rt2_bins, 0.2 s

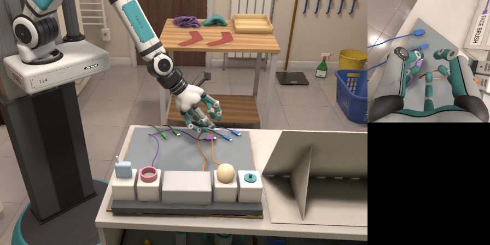R 611 313 942, 48 42 -77, 45 -87 -20, 46, tips 0 -31 147, 29 -10 147, 18 25 147, -18 25 147, -29 -9 147. Base. Camera 1299 -414 1560, -64 56 -53, 67 75 0

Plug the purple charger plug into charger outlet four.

0 117 139 120 127 126 142 194 128 130 127 124 130 126 126 124 126 131 124 126 132 129 126 128 128 128
